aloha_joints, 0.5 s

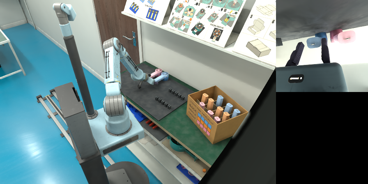R joints -69 58 -28 114 33 -31 31, 509 366 54, 74 16 -65, -21 98 0, 52. Torso joints 588. Base. Camera -178 -881 1085, 32 71 -63, 89 -46 -7
[-1.206, 1.018, -0.497, 1.994, 0.580, -0.545, 0.537, 0.72, 0.588, 0.000, 0.000, 0.000]

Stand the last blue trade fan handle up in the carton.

[-1.191, 1.032, -0.491, 1.982, 0.579, -0.562, 0.543, 0.72, 0.587, 0.000, 0.000, 0.000]
